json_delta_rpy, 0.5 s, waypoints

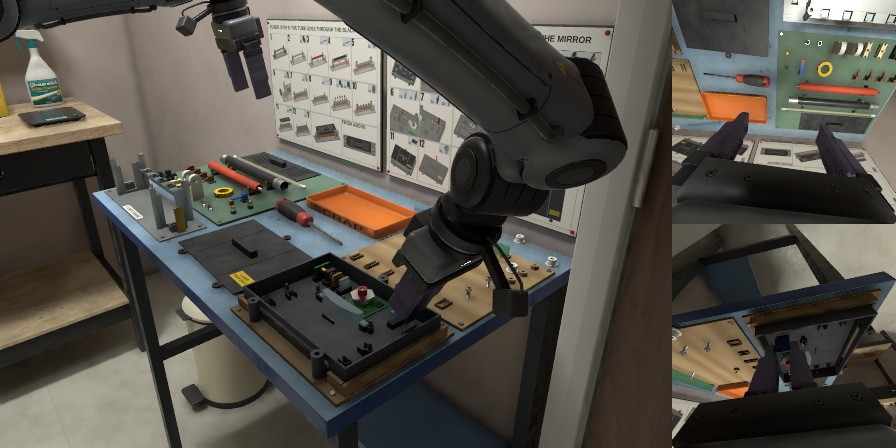R 228 -333 54, 0 49 -87, -100 1 0, 19. L 323 170 235, 19 -2 -98, 12 99 0, 94. Base. Camera -147 -679 385, 56 72 -41, 78 -62 -3

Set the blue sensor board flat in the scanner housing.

{"right": {"position": {"x": 0.5, "y": 0.1, "z": -9.4}, "rotation": {"roll": -0.2, "pitch": -0.1, "yaw": 0.0}, "grip": 0.17}, "left": {"position": {"x": 0.0, "y": -0.1, "z": 0.0}}}
